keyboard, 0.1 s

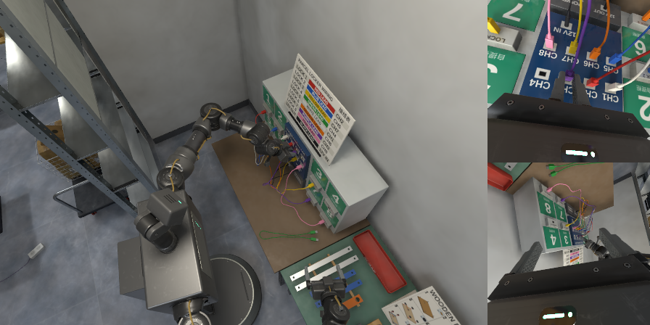R 180 1243 222, -3 57 82, -100 0 -4, 110. L 111 1316 797, 62 74 28, -42 1 91, 15. Base. Camera 1643, -9 86 49, 100 10 0

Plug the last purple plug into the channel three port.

L> d1 x15
